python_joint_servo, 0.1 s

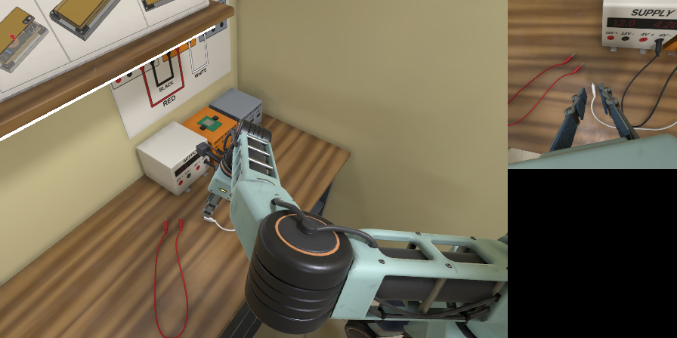R joints -38 76 -70 103 -77 -63 97, 621 -52 76, 37 9 -93, 23 -97 0, 29. Torso joints 409. Camera 306 336 761, 30 -60 -74, -89 -46 2
arm.servo_j([-0.663, 1.321, -1.222, 1.795, -1.335, -1.104, 1.687])
arm.gripper.move(0.029)
torso.move(0.409)

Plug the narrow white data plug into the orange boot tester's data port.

arm.servo_j([-0.673, 1.327, -1.164, 1.880, -1.153, -1.058, 1.564])
